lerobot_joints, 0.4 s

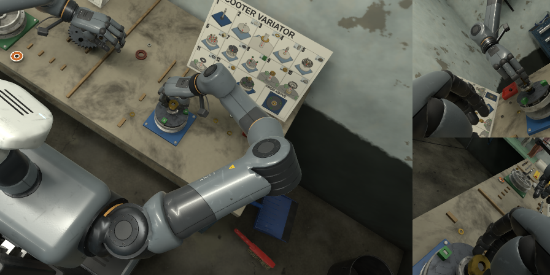R joints 105 58 -127 98 -16 41 84, 493 -59 133, 0 -1 -100, -21 98 -1, 25, tips 17 26 123, 25 67 125, 6 68 125, -14 42 57. L joints 23 82 -25 111 145 -46 -70, 519 190 186, 16 -51 -84, -25 81 -54, 31, tips 17 -23 123, 26 -70 124, 6 -71 125, -15 -71 121. Torso joints 661. Base. Camera 23 -277 1106, 41 7 -91, 52 -84 17
{"right_j1.pos": 105.4, "right_j2.pos": 58.4, "right_j3.pos": -127.0, "right_j4.pos": 97.8, "right_j5.pos": -16.0, "right_j6.pos": 41.5, "right_j7.pos": 83.6, "right_grip.pos": 26, "right_thumb_x.pos": 16.5, "right_thumb_y.pos": 26.1, "right_thumb_z.pos": 123.2, "right_index_x.pos": 25.3, "right_index_y.pos": 66.6, "right_index_z.pos": 124.8, "right_middle_x.pos": 5.6, "right_middle_y.pos": 67.8, "right_middle_z.pos": 124.8, "right_ring_x.pos": -13.5, "right_ring_y.pos": 42.3, "right_ring_z.pos": 56.7, "left_j1.pos": 23.4, "left_j2.pos": 82.4, "left_j3.pos": -25.4, "left_j4.pos": 110.9, "left_j5.pos": 145.2, "left_j6.pos": -45.6, "left_j7.pos": -69.9, "left_grip.pos": 32, "left_thumb_x.pos": 16.8, "left_thumb_y.pos": -22.8, "left_thumb_z.pos": 123.5, "left_index_x.pos": 25.7, "left_index_y.pos": -70.4, "left_index_z.pos": 124.4, "left_middle_x.pos": 5.6, "left_middle_y.pos": -70.6, "left_middle_z.pos": 124.8, "left_ring_x.pos": -14.7, "left_ring_y.pos": -71.1, "left_ring_z.pos": 121.1, "t1.pos": 661.1, "forward.pos": 0.0, "left.pos": 0.0, "turn_left.pos": 0.0}

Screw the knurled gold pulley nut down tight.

{"right_j1.pos": 111.9, "right_j2.pos": 62.7, "right_j3.pos": -134.4, "right_j4.pos": 109.4, "right_j5.pos": -15.7, "right_j6.pos": 19.7, "right_j7.pos": 103.9, "right_grip.pos": 10, "right_thumb_x.pos": 18.1, "right_thumb_y.pos": 38.5, "right_thumb_z.pos": 120.2, "right_index_x.pos": 24.3, "right_index_y.pos": 59.5, "right_index_z.pos": 122.9, "right_middle_x.pos": 5.6, "right_middle_y.pos": 60.5, "right_middle_z.pos": 122.6, "right_ring_x.pos": -13.3, "right_ring_y.pos": 41.7, "right_ring_z.pos": 57.0, "left_j1.pos": 23.6, "left_j2.pos": 82.3, "left_j3.pos": -25.6, "left_j4.pos": 110.9, "left_j5.pos": 145.0, "left_j6.pos": -45.5, "left_j7.pos": -69.8, "left_grip.pos": 32, "left_thumb_x.pos": 16.7, "left_thumb_y.pos": -22.8, "left_thumb_z.pos": 123.5, "left_index_x.pos": 25.8, "left_index_y.pos": -69.8, "left_index_z.pos": 124.3, "left_middle_x.pos": 5.6, "left_middle_y.pos": -70.4, "left_middle_z.pos": 124.8, "left_ring_x.pos": -15.1, "left_ring_y.pos": -71.0, "left_ring_z.pos": 121.1, "t1.pos": 661.2, "forward.pos": 0.1, "left.pos": 0.0, "turn_left.pos": 0.0}
